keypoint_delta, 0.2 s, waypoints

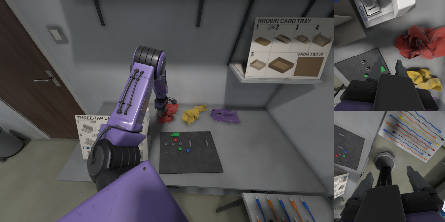R 371 290 -5, 0 100 0, 60 0 -80, 94. L -35 620 594, 0 100 0, 50 0 86, 39. Base. Head 53 45. Camera 783, 0 71 70, 100 0 0

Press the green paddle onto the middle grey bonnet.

R501500500499499500499499500 L561567423464500507537500492 B500500500
